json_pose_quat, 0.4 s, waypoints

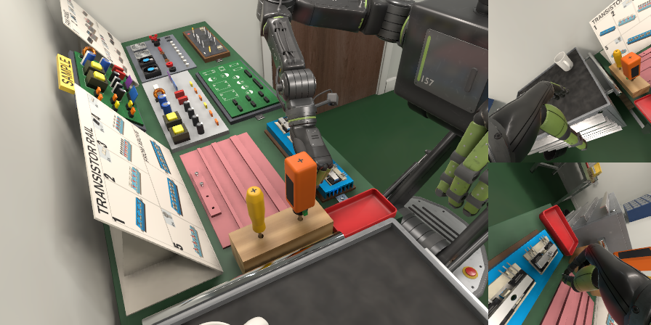R 476 -15 838, 35 1 -94, -2 100 0, 0, tips 15 39 125, 17 54 126, 6 44 68, -10 41 60, -22 40 55. L 458 289 1124, 0 0 -100, -100 0 0, 96, tips 15 12 123, 21 -106 124, 4 -106 125, -13 -107 122, -28 -104 102. Base. Camera 814 425 1431, -30 -67 -68, -87 49 -10
{"right": {"position": [0.476, -0.015, 0.838], "rotation": [0.179, -0.010, 0.984, 0.003], "gripper": 0.000, "thumb": [0.015, 0.039, 0.125], "index": [0.017, 0.054, 0.126], "middle": [0.006, 0.044, 0.068], "ring": [-0.010, 0.041, 0.060], "little": [-0.022, 0.040, 0.055]}, "left": {"position": [0.458, 0.289, 1.124], "rotation": [0.001, 0.707, -0.707, 0.000], "gripper": 0.096, "thumb": [0.015, 0.012, 0.123], "index": [0.021, -0.106, 0.124], "middle": [0.004, -0.106, 0.125], "ring": [-0.013, -0.107, 0.122], "little": [-0.028, -0.104, 0.102]}, "base": [0.000, 0.000, 0.000]}

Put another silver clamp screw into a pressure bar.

{"right": {"position": [0.513, -0.073, 0.839], "rotation": [-0.010, 0.046, 0.999, -0.002], "thumb": [0.016, 0.046, 0.123], "index": [0.018, 0.047, 0.124], "middle": [0.006, 0.044, 0.069], "little": [-0.021, 0.040, 0.055]}}
